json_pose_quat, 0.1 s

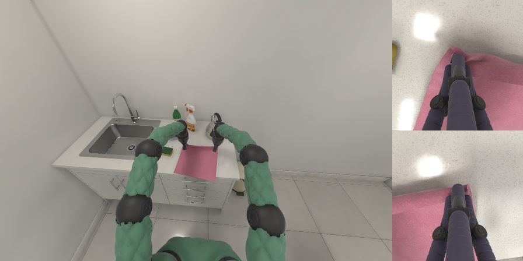R 745 -96 81, 24 0 -97, 30 -95 7, 7. L 745 155 82, 24 0 -97, 65 -75 16, 6. Camera 61 7 856, 74 6 -67, 8 -100 0
{"right": {"position": [0.745, -0.096, 0.081], "rotation": [0.018, 0.981, 0.156, 0.118], "gripper": 0.007}, "left": {"position": [0.745, 0.155, 0.082], "rotation": [0.042, 0.928, 0.354, 0.111], "gripper": 0.006}}

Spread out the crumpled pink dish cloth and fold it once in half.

{"right": {"position": [0.784, -0.096, 0.060], "rotation": [0.019, 0.978, 0.156, 0.135]}, "left": {"position": [0.784, 0.154, 0.061], "rotation": [0.047, 0.925, 0.353, 0.129], "gripper": 0.005}}
